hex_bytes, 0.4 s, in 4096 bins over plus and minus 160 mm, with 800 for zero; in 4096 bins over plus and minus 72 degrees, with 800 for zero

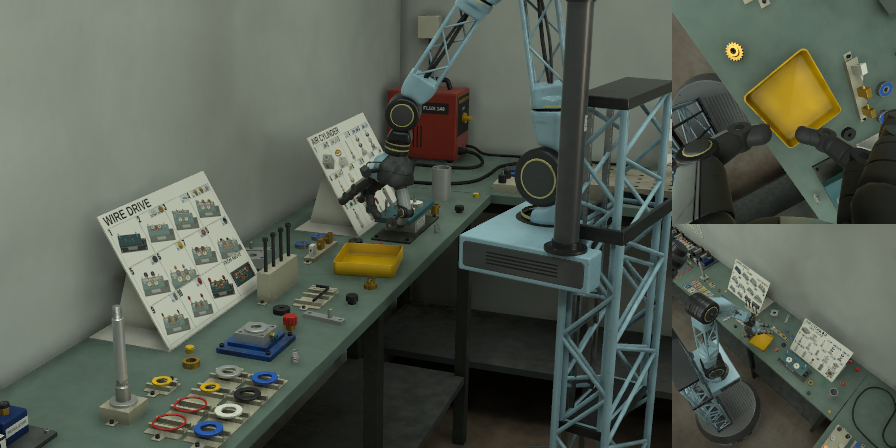R 111 685 2331, -16 98 6, -60 -15 78, 28, tips 0 -27 157, 30 125 157, 0 24 160, -30 125 157. Base. Camera 809, 0 28 96, 100 1 0

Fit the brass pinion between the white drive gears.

B815589098417F056ED19800800800800800800800800800800800800800800800
